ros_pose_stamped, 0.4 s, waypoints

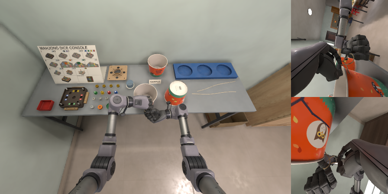R 472 -1 940, 7 75 66, -29 65 -70, 0, tips 14 42 109, 21 50 110, 5 45 64, -12 42 57, -28 40 52. L 524 -26 947, 49 -49 -72, 36 87 -35, 0, tips 15 -41 108, 21 -49 109, 5 -44 66, -12 -41 59, -27 -39 53. Base. Head 0 62. Camera 224 0 1596, 47 0 -88, 0 -100 0
right_pose: {position: {x: 0.4721, y: -0.0006, z: 0.9403}, orientation: {x: -0.403, y: 0.092, z: 0.122, w: 0.902}}
right_gripper: {position: 0.0000}
right_thumb: {thumb_x: 0.0138, thumb_y: 0.0421, thumb_z: 0.1090}
right_index: {index_x: 0.0211, index_y: 0.0498, index_z: 0.1102}
right_middle: {middle_x: 0.0050, middle_y: 0.0446, middle_z: 0.0641}
right_ring: {ring_x: -0.0117, ring_y: 0.0422, ring_z: 0.0574}
right_little: {little_x: -0.0276, little_y: 0.0396, little_z: 0.0525}
left_pose: {position: {x: 0.5243, y: -0.0260, z: 0.9470}, orientation: {x: 0.122, y: 0.920, z: -0.227, w: 0.294}}
left_gripper: {position: 0.0000}
left_thumb: {thumb_x: 0.0147, thumb_y: -0.0409, thumb_z: 0.1084}
left_index: {index_x: 0.0210, index_y: -0.0490, index_z: 0.1089}
left_middle: {middle_x: 0.0050, middle_y: -0.0436, middle_z: 0.0662}
left_ring: {ring_x: -0.0116, ring_y: -0.0412, ring_z: 0.0591}
left_little: {little_x: -0.0274, little_y: -0.0387, little_z: 0.0533}
base: {forward: 0.0000, left: 0.0000, turn_left: 0.000}
head: {pan: 0.001, tilt: 1.083}

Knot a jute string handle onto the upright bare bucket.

right_pose: {position: {x: 0.4861, y: -0.0057, z: 0.9390}, orientation: {x: -0.402, y: 0.033, z: 0.119, w: 0.907}}
right_thumb: {thumb_x: 0.0157, thumb_y: 0.0475, thumb_z: 0.1061}
right_index: {index_x: 0.0201, index_y: 0.0444, index_z: 0.1067}
right_middle: {middle_x: 0.0050, middle_y: 0.0446, middle_z: 0.0640}
right_ring: {ring_x: -0.0116, ring_y: 0.0422, ring_z: 0.0573}
right_little: {little_x: -0.0274, little_y: 0.0396, little_z: 0.0524}
left_pose: {position: {x: 0.5244, y: -0.0260, z: 0.9475}, orientation: {x: 0.122, y: 0.920, z: -0.228, w: 0.294}}
left_thumb: {thumb_x: 0.0160, thumb_y: -0.0445, thumb_z: 0.1067}
left_index: {index_x: 0.0211, index_y: -0.0454, index_z: 0.1072}
left_middle: {middle_x: 0.0050, middle_y: -0.0436, middle_z: 0.0661}
left_ring: {ring_x: -0.0114, ring_y: -0.0412, ring_z: 0.0590}
left_little: {little_x: -0.0272, little_y: -0.0388, little_z: 0.0532}
base: {forward: 0.0000, left: -0.0001, turn_left: 0.000}
